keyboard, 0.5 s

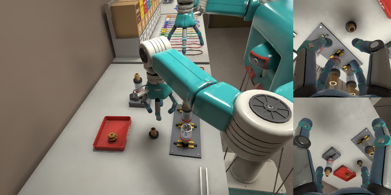R 129 308 726, 0 100 0, -16 0 -99, 126, tips 0 -73 123, 72 0 123, 0 72 123, -72 0 123. L 4 414 439, 1 100 0, -99 1 14, 53, tips 0 33 123, 33 0 123, 0 -33 124, -33 0 124. Base. Camera 564, -6 63 78, 99 10 0

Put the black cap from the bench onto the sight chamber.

L> a28 f28 w15 q20
